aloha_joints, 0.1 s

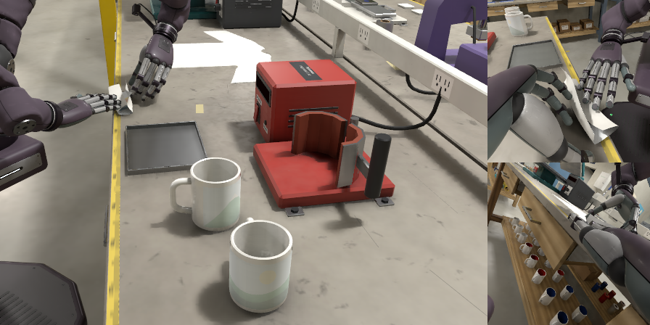R joints -17 51 44 132 -15 -18 -35, 237 292 821, -15 42 -89, -7 90 44, 32, tips 61 118 83, 27 159 110, 4 171 116, -19 159 114, -41 136 97. L joints -53 -29 -88 106 2 83 -67, 259 455 910, -33 -44 -84, -74 67 -6, 63, tips 15 7 140, 21 -92 141, 4 -50 141, -12 -92 136, -28 -94 121. Torso joints 424. Camera 1119 -381 1366, -45 74 -50, 84 54 3
[-0.930, -0.503, -1.541, 1.842, 0.034, 1.448, -1.177, 0.55, 0.015, 0.007, 0.140, 0.021, -0.092, 0.141, 0.004, -0.050, 0.141, -0.012, -0.092, 0.136, -0.028, -0.094, 0.121, -0.298, 0.898, 0.771, 2.302, -0.267, -0.310, -0.611, 0.28, 0.061, 0.118, 0.083, 0.027, 0.159, 0.110, 0.004, 0.171, 0.116, -0.019, 0.159, 0.114, -0.041, 0.136, 0.097, 0.424]

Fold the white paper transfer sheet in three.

[-0.953, -0.514, -1.557, 1.828, 0.033, 1.465, -1.163, 0.55, 0.015, 0.007, 0.140, 0.021, -0.091, 0.141, 0.004, -0.050, 0.141, -0.012, -0.092, 0.136, -0.028, -0.095, 0.121, -0.323, 0.904, 0.761, 2.282, -0.256, -0.301, -0.607, 0.28, 0.061, 0.118, 0.083, 0.027, 0.159, 0.110, 0.004, 0.171, 0.116, -0.019, 0.152, 0.120, -0.041, 0.136, 0.097, 0.424]
